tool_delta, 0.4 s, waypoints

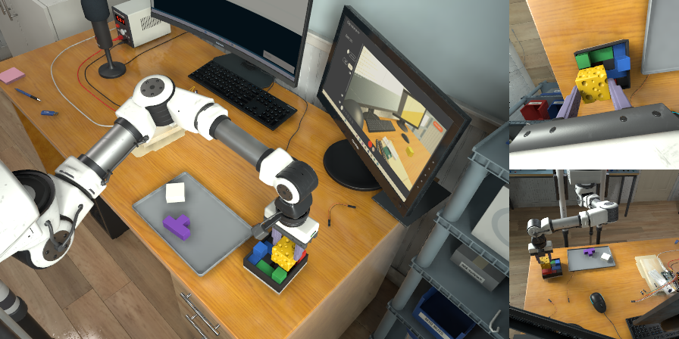R 88 806 522, 0 100 0, -76 0 65, 49. Base. Camera 1661, 1 73 69, 100 -2 0

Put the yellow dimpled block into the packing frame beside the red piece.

R499501510500500499488 B500500500
